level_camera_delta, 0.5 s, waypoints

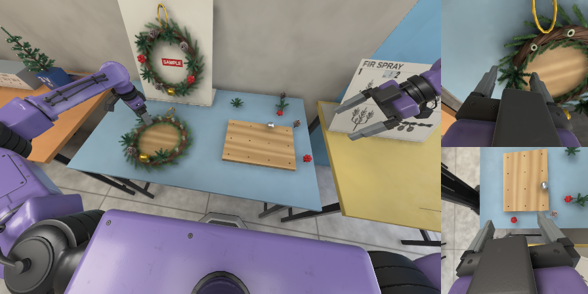R 381 341 293, -57 82 1, 2 0 100, 94. L -354 510 465, 0 100 0, 74 0 -67, 71. Base. Camera 576, 0 86 52, 100 0 0

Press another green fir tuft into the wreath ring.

R501499500 L500508500500500500493 B500500500
